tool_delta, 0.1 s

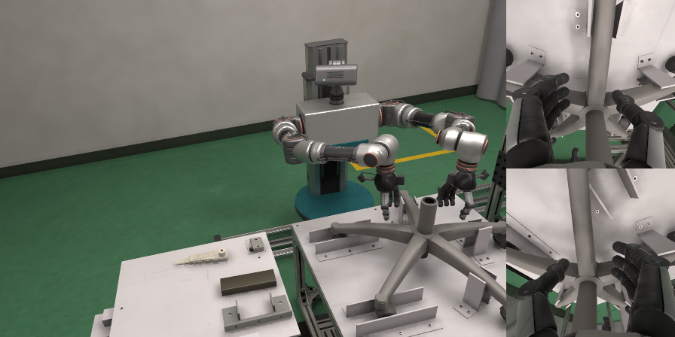R 385 828 1076, 9 99 -11, 42 6 91, 66, tips 0 -43 145, 23 41 146, 0 42 146, -23 40 147. L 601 829 1049, -12 99 -8, 18 -6 -98, 66, tips 0 42 145, 23 -40 146, 0 -41 146, -23 -40 147. Base. Camera 1496, -5 50 87, 99 11 0

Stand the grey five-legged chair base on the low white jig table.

R513524461500500500499t500500500i500500500r500500500 L496472464501500500499t500500500i500500500m500500500r500500500 B500500500
